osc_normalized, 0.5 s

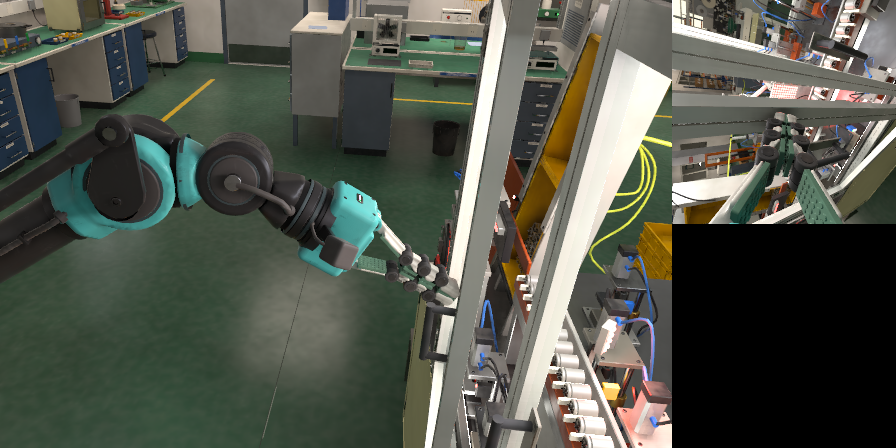R 304 -660 1464, 7 -86 -50, -4 50 -87, 0. Camera -202 -581 1812, 87 7 -48, 10 -99 4

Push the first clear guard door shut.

[-0.029, -0.342, -0.004, 0.000, 0.000, 0.000, 1.00]
